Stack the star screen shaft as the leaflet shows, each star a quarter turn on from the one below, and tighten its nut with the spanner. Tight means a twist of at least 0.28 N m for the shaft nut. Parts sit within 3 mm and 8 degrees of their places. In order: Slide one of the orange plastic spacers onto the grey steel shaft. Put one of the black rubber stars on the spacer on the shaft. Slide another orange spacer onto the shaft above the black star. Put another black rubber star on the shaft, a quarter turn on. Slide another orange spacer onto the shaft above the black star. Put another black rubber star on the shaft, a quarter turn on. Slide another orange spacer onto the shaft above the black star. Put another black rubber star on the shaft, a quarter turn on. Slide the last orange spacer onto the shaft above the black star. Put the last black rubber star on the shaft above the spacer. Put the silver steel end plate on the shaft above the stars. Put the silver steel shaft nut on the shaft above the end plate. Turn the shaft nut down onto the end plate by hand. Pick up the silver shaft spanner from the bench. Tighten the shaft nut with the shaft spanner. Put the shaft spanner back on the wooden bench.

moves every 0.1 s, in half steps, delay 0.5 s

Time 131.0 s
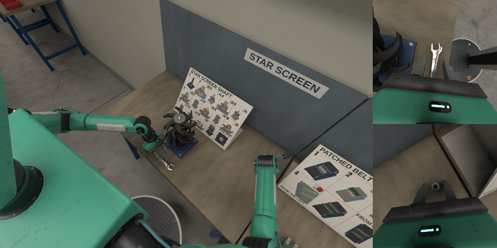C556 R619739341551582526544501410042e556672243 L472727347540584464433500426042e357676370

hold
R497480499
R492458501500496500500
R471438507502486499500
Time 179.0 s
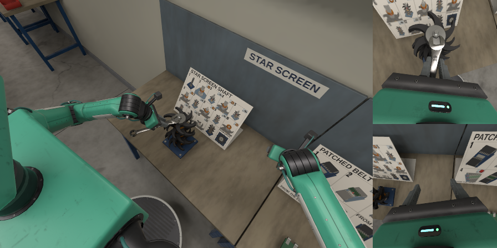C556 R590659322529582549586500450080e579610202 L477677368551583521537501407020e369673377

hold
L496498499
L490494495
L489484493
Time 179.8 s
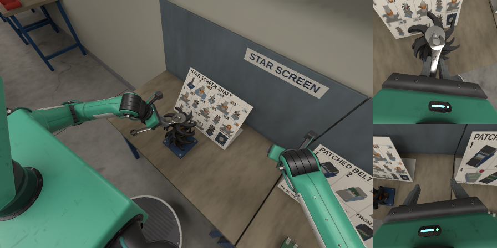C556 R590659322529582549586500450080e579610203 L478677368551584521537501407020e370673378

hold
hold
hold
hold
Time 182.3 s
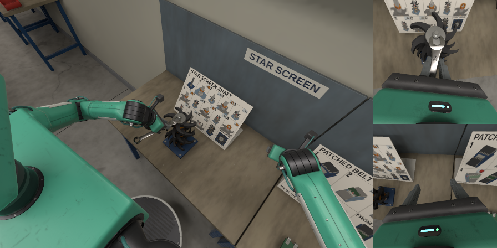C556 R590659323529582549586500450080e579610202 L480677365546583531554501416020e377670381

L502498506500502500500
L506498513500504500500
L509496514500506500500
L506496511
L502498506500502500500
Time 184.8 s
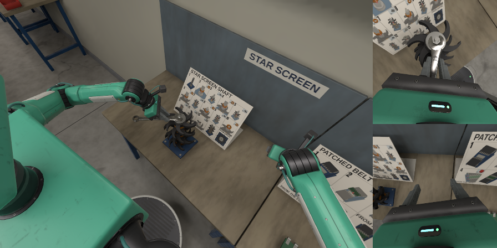C556 R590659323529582549586500450080e579610202 L480677376554584499499500400020e362657389

L505494509501520496500
L505494509501520496500
L504494507501518497500
L504494507501518497500
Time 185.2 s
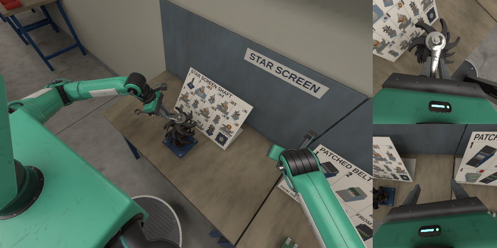C556 R590659323529582549586500450080e579610202 L480677378553584490481500402020e361654391

L504494507501520496500
L506494506501520496500
L506494506501518497500
L506494504501516497500
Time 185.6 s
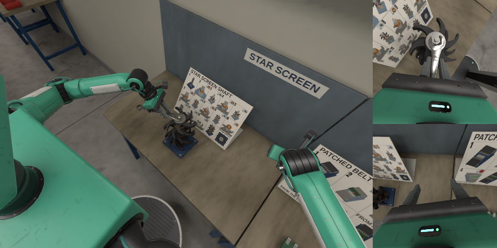C556 R590659323529582549586500450080e579610202 L480677380551584483468500405020e361652392

L505494503
hold
hold
L501494497501498497500
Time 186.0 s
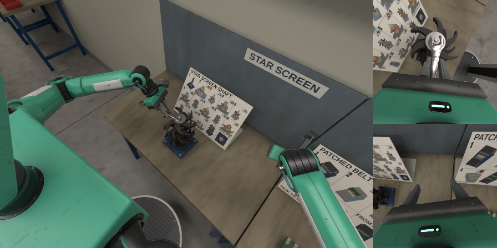C556 R590659323529582549586500450080e579610202 L481677382549584476456500410020e362651393

L501494497501494497500
L497494497501492496500
L491492499
L481486500500496500500
L471480501
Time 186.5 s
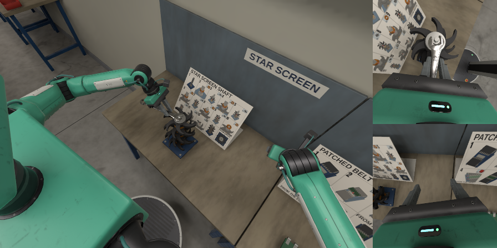C556 R590659323529582549586500450080e579610202 L481677382547584474452500412020e364650394

L462476487500500500500
L455476466500504500500
L450482438500506500500
L447492416500508500500
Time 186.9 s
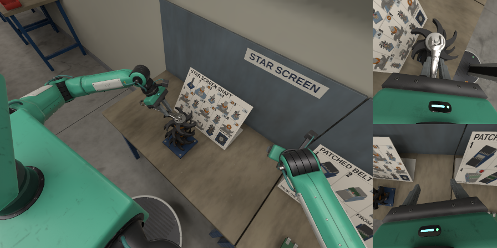C556 R590659322529582549586500450080e579610202 L480676382550583476455501411020e362650393

L450514407501510502500
L461536412501512502500
L476564428500512500500e485524480
L491584446500512500500
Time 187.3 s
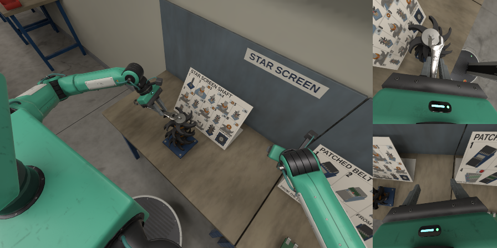C556 R590659323529582549586500450080e579610202 L474672379550583476455501411020e355648393

L500598462500510500500
L508602472500510500500
L512604479501510502500
L516602484501508502500
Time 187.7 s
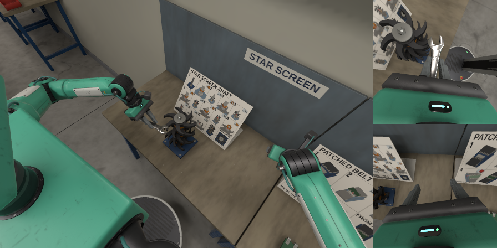C556 R590659322529582549586500450080e579610202 L464675361547584473449501414020e348649390

L517604488500508500500
L515602489502508499500
L515602487502508499500
L515596489500506500500
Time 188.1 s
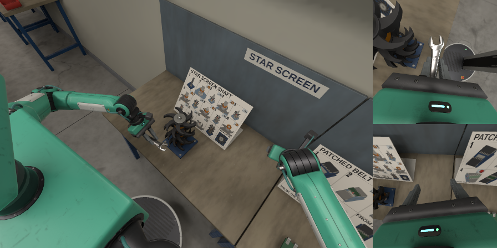C556 R590659323529582549586500450080e579610202 L464695352545584469442501418020e348657384

L510584492500504500500
L503566497
L499542498502502499500
L497522499
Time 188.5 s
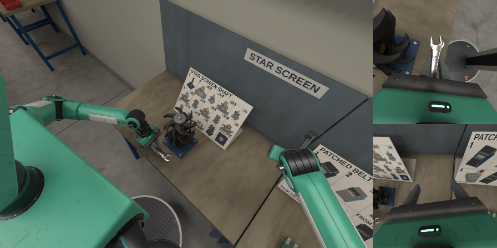C556 R590659323529582549586500450080e579610202 L468718349542584466437501423020e353666379

L497508499
hold
hold
L497502499501500502516
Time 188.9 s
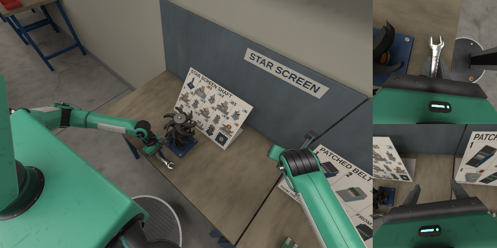C556 R590659323529582549586500450080e579610202 L471737347541584465434501425020e357672374

hold
L497502499500500500500
hold
hold
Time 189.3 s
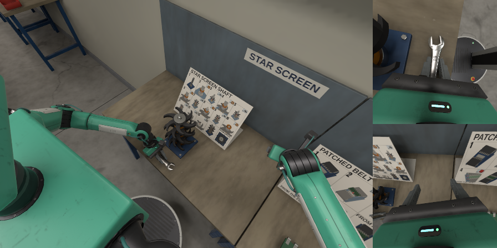C556 R590659322529582549586500450080e579610202 L471740347541584465433502426020e358673374

hold
hold
L495484497
L494460496
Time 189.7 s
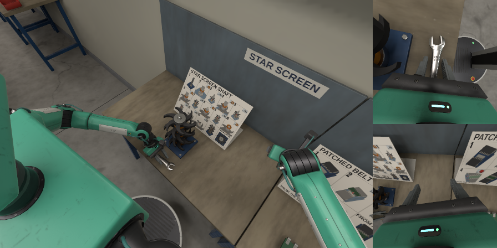C556 R590659323529582549586500450080e579610202 L471740347541584465433501425036e358673374

L492432494
L482416489500500500533
L465412482
L451414474
L446418469
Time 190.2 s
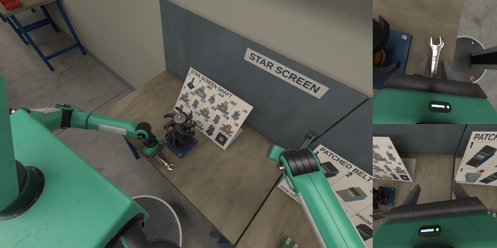C556 R590659323529582549586500450080e579610202 L471738347541584465433501426036e358673374

L450428470500500500500
L463446476
L476464485
L487482492
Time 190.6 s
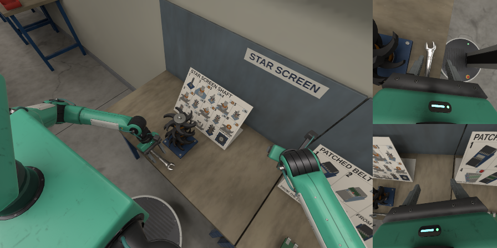C556 R590659323529582549586500450080e579610202 L466720344541584465434501425068e353668377

hold
L497498499
hold
hold
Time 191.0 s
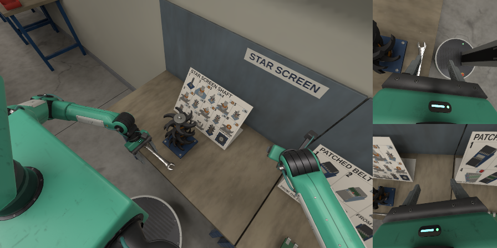C556 R590659322529582549586500450080e579610202 L457707338541584465434502425069e344662379

hold
hold
hold
hold
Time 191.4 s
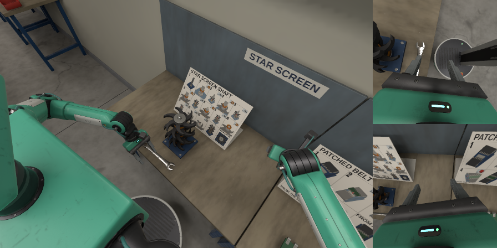C556 R590659323529582549586500450080e579610202 L456705338541584465434501425069e343661379

hold
hold
hold
hold
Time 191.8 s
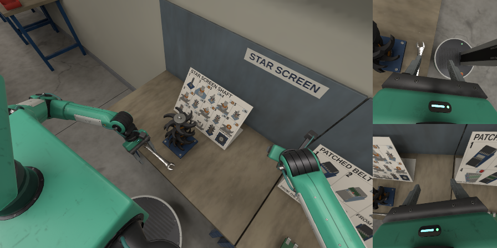C556 R590659323529582549586500450080e579610202 L456705338541584465434501425069e343661379

done
